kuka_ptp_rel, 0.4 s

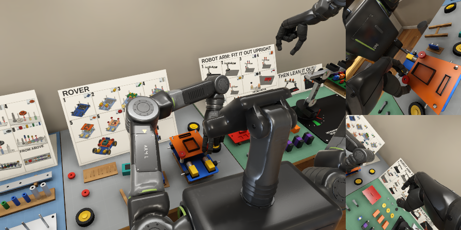R joints 141 56 -75 76 103 -105 4, 461 -351 409, 0 0 -100, 91 42 0, 17, tips 15 24 124, 15 69 126, 7 44 74, -10 40 66, -21 40 59. L joints 114 -5 -96 70 135 -111 -124, 388 -56 105, 0 1 -100, 92 -39 0, 39, tips 15 -20 125, 24 -73 125, 6 -74 126, -10 -40 66, -21 -39 60. Torso joints 179. Base. Camera -156 249 758, 73 -23 -64, -30 -95 0

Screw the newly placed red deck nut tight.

R: PTP_REL {A1 -0.13, A2 0.10, A3 -0.03, A4 0.13, A5 0.01, A6 0.10, A7 0.00}
R: GRIP(17.9)
L: PTP_REL {A1 0.68, A2 10.03, A3 0.03, A4 8.16, A5 5.49, A6 18.26, A7 27.14}
L: GRIP(38.7)
